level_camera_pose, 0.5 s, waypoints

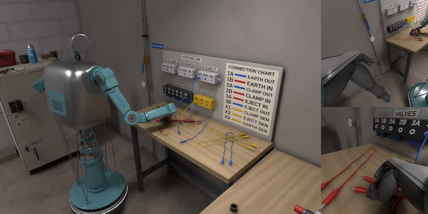R -33 788 1519, -52 82 24, 43 0 90, 12, tips 17 28 106, 17 66 108, 6 43 74. L -707 559 1871, 21 91 -36, -87 0 -50, 96, tips 15 12 123, 21 -106 124, 4 -106 125. Base. Camera 790, -2 41 91, 100 6 0
R492697630448582524543500590012t500500500i500500500m500500500 L323640718521591464413500450096t500500500i500500500m500500500 B500500500

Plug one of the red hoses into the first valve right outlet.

R490699630448582524543500590013t500500501
